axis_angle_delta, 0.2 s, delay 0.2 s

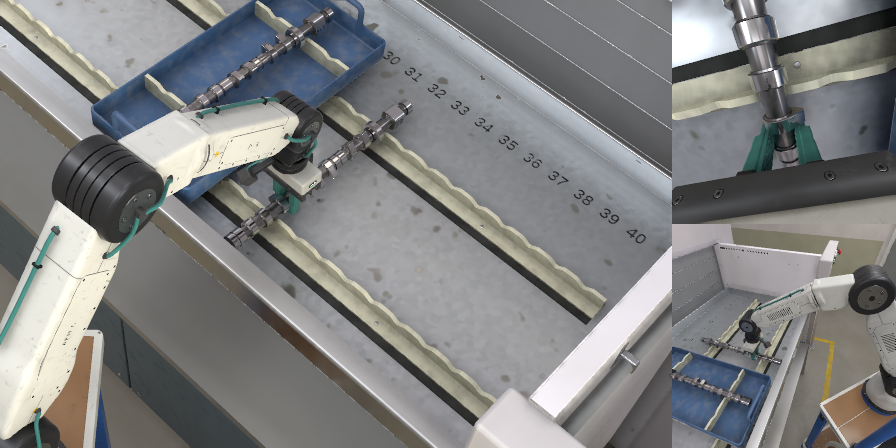R 660 458 29, 3 2 -100, -70 71 0, 24. Camera 563 -724 1632, 9 57 -81, 100 -4 9

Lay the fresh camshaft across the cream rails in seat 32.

position: -0.1 0.0 -0.8; rotation: -0.65 0.70 0.30 2.2; gripper: 5.6
